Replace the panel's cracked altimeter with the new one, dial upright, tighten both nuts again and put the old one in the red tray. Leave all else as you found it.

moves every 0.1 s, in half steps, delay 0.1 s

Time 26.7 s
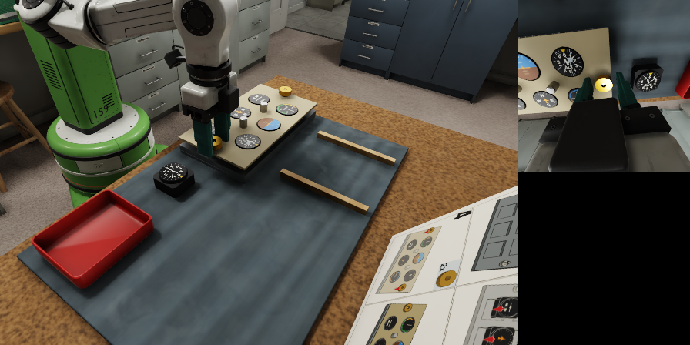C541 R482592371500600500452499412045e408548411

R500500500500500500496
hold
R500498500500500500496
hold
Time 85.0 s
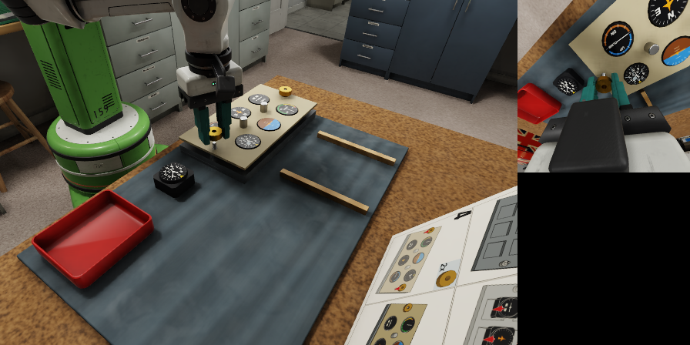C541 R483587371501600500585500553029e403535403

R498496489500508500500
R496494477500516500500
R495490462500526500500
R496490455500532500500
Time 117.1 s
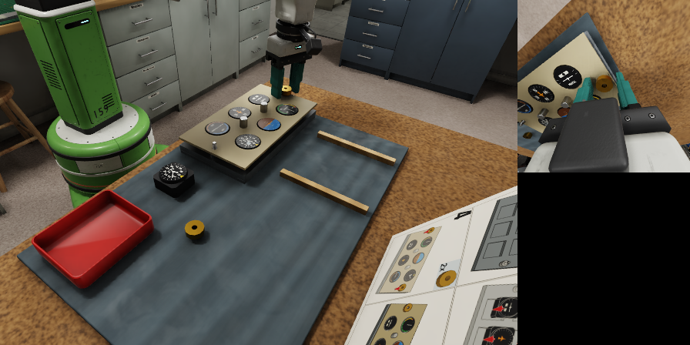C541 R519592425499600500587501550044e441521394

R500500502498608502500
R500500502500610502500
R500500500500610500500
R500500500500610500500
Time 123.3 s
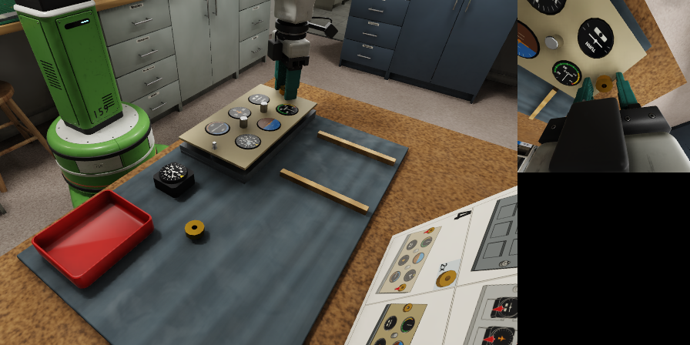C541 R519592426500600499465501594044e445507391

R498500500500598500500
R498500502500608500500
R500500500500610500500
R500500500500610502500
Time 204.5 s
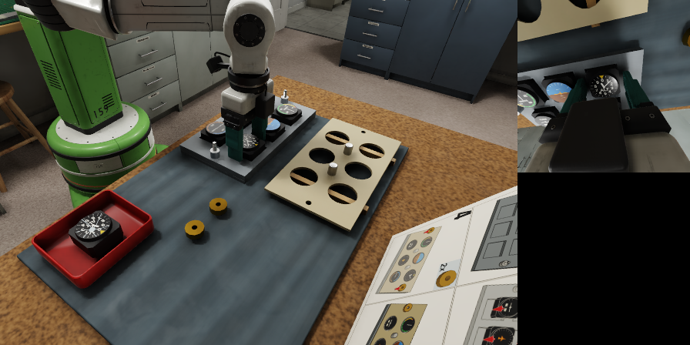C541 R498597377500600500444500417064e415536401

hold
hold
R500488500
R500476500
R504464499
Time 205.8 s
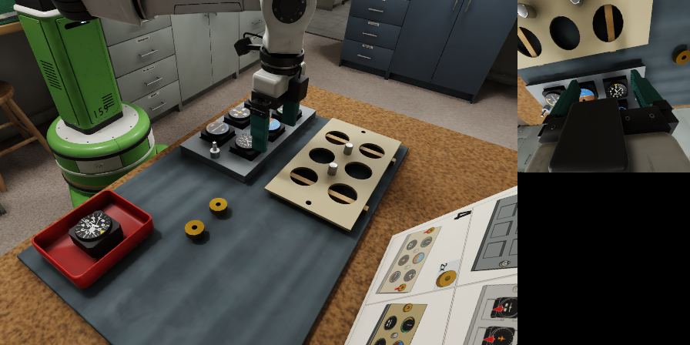C541 R512588375499600500444500417094e428531397

R550500493
R550500493
R550500493
R550502493
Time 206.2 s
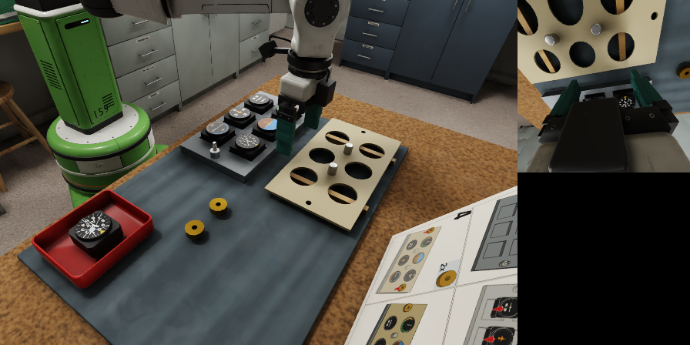C541 R523588373499600501444500417094e439529396

R550502491
R552502493e554484504
R550504493e554482506
R546510492
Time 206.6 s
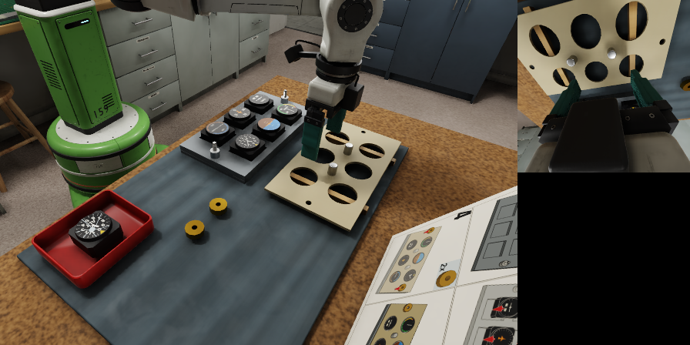C541 R534589372499600501444500417094e451526397

R540518493
R529522495
R519518497
R511510498
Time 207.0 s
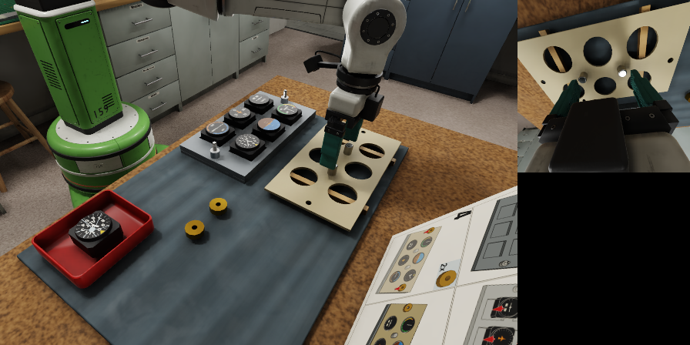C541 R541593370499600501444500417094e461525400

hold
hold
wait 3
R500502500
R500504500
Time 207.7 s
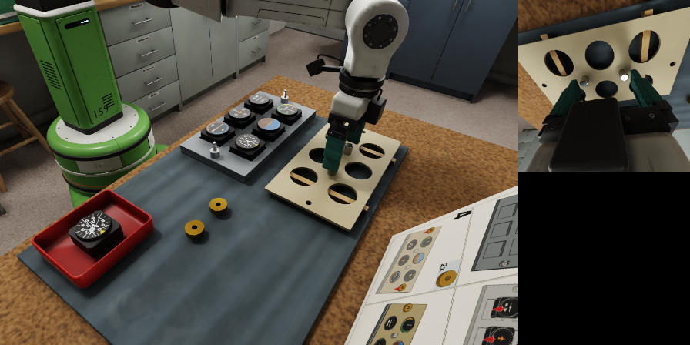C541 R542594370500600500444500417094e463525401

R500506500
R500508500
R500508500
R500508500
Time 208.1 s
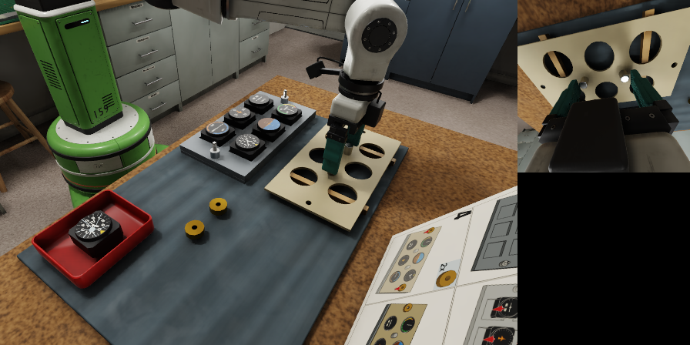C541 R542595370500600500444500417094e463526401

R500506500
R500508500
R500508500
R500508500
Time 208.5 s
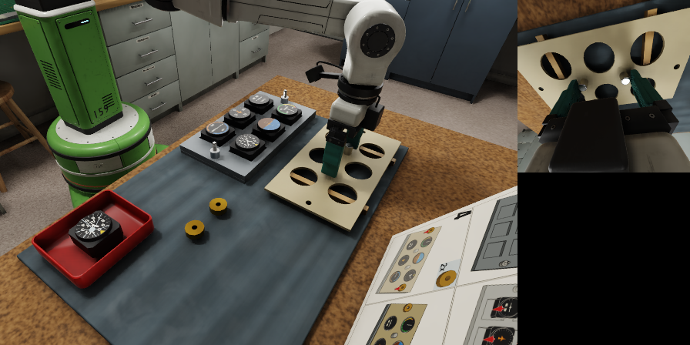C541 R542597370500600500444500417094e464527402

hold
R500502502
hold
hold
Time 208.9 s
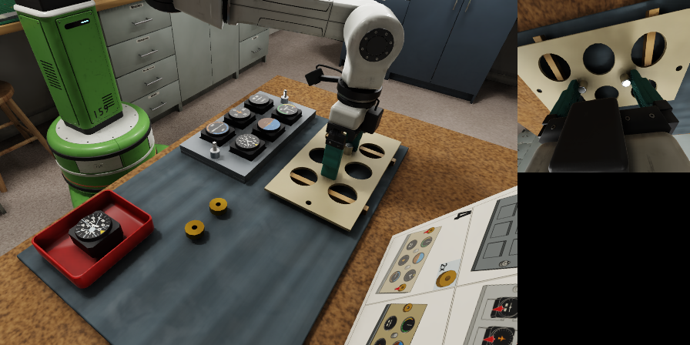C541 R542598370500600500444500417094e464527402

R500500500
hold
R500500500500500500460
R500498500500500500460
R500498500500500500460
R500498500500500500460
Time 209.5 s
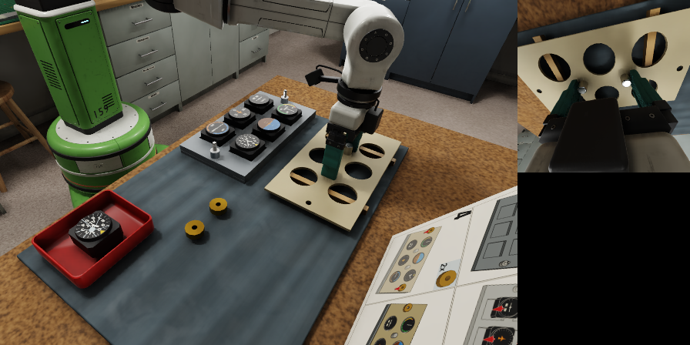C541 R542598370500600500444500417092e464527402

R500500500500500500490
R500500500500500500490
R500500500500500500490
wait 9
R500490500
R500478502
R498462502
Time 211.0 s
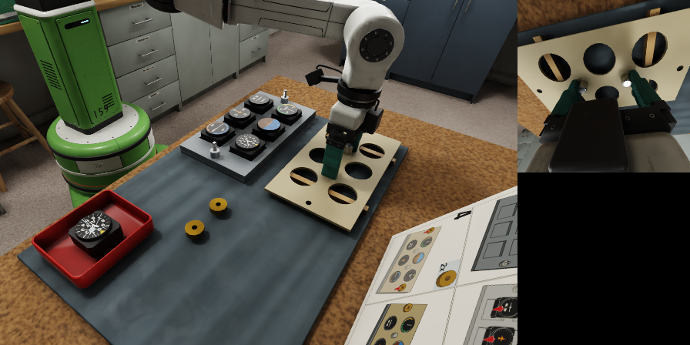C541 R543598370500600500444500417091e464527402

R493456505
R484456509e473484483
R475460514e463486481
R470466517
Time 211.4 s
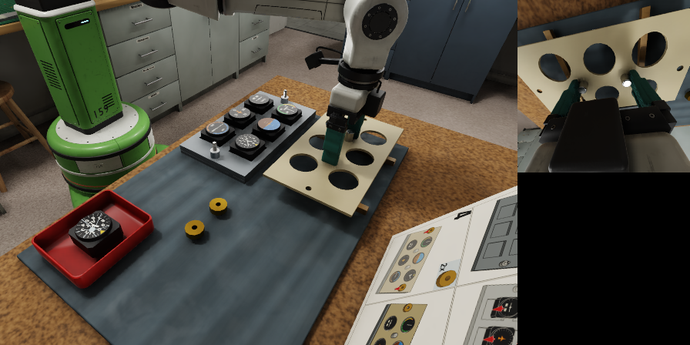C541 R541590371500600500444500417091e460525399

R470472521
R467482524
R463492526
R460500527
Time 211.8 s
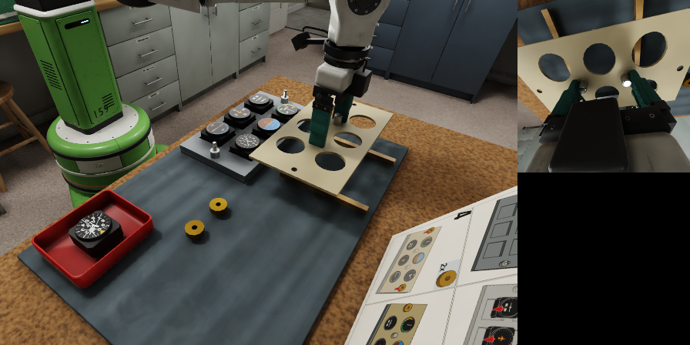C541 R534584375500600500444500417091e451525397

R458500527
R461500525e456510498
R461500525e458508498
R460498527e457510500
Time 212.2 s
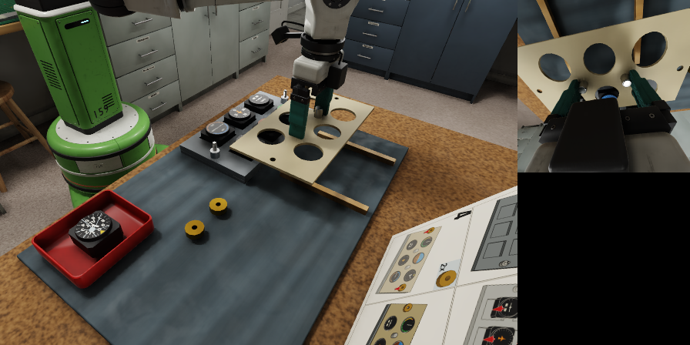C541 R526584381500600500444500417091e441528396

R460498527e459512503
R462498528e461512503
R460498527e460512505
R458498527e460512505
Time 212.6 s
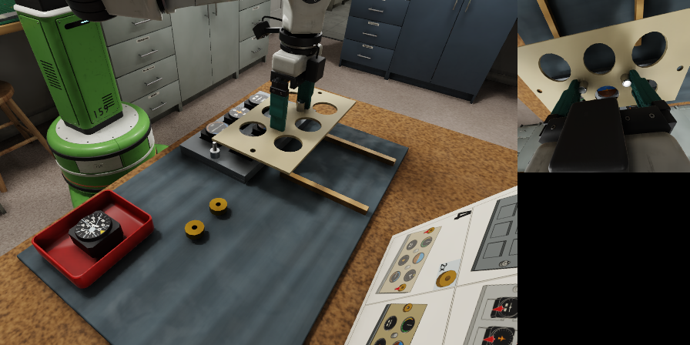C541 R518584387500600500444500417091e432531397

R461498525e460512507
R460498527e462512507
R460498527e462510507
R463504526e464512510
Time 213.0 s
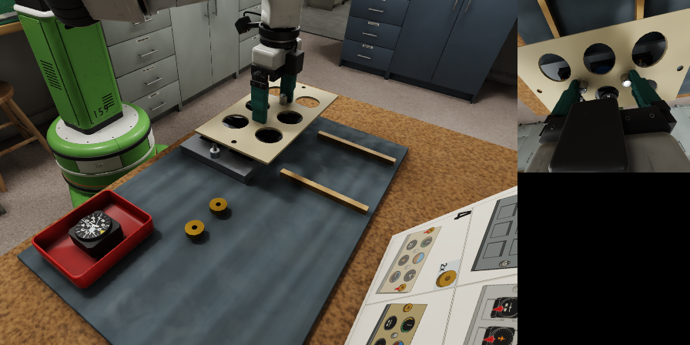C541 R509584393500600500444500417091e424534398

R465508522e467514512
R472512517e474512511
R481514513e482508507
hold
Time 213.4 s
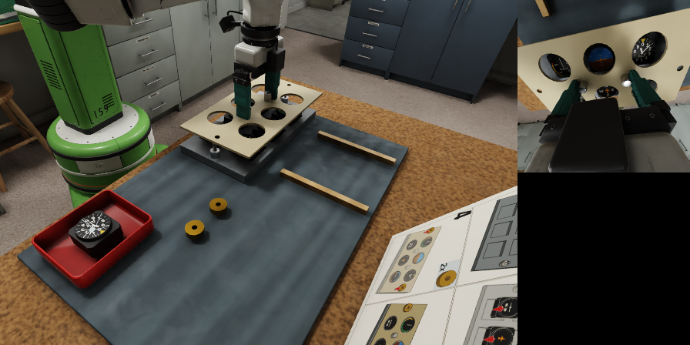C541 R502586397500600500444500417091e417536401

R498502502
hold
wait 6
R498500500
hold
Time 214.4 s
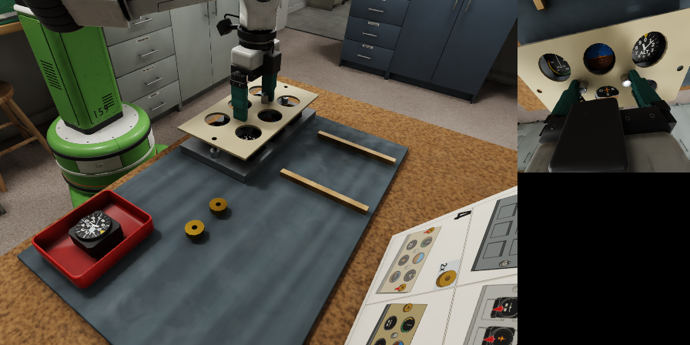C541 R501587398500600500444500417091e416537401

R500502502
R500502502
R500502502
R500502500
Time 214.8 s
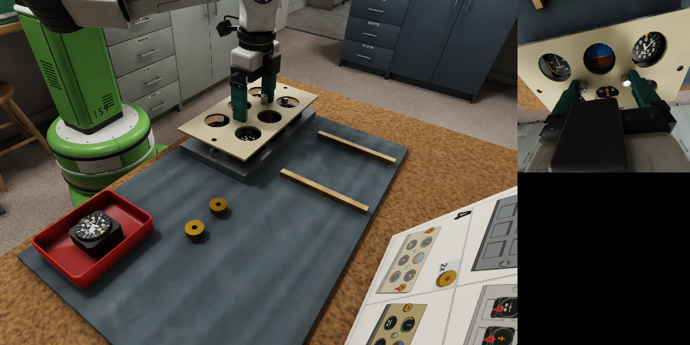C541 R500588399500600500444500417091e415537401

R500502500
R500502500
R500502500
R500502500
